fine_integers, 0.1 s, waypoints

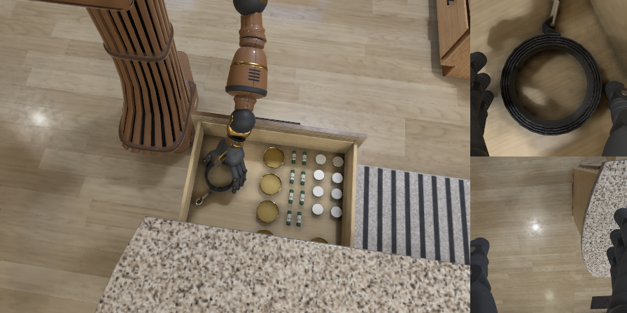R 674 7 679, 0 0 -100, 0 100 0, 126, tips 0 -75 145, 23 74 147, 0 74 147, -23 74 147. L 418 429 24, 47 -22 -86, -48 -88 -4, 125, tips 0 72 145, 23 -70 146, 0 -70 147, -23 -70 147. Camera 753 524 1134, -34 -5 -94, -15 99 0
67397,721,67857,0,-31412,0,12610,0,-7530,14509,2303,7362,14675,0,7362,14675,-2303,7362,14675,41825,42944,2438,28445,-7472,8000,12464,0,7226,14521,2303,-7008,14641,0,-7008,14668,-2303,-7005,14679

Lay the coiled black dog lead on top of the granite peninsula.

67407,741,67849,0,-31413,2,12610,0,-7528,14510,2303,7360,14675,0,7360,14675,-2303,7360,14675,41857,42930,2486,28486,-7332,8065,12049,0,6819,14525,2303,-6553,14645,0,-6603,14672,-2303,-6585,14688
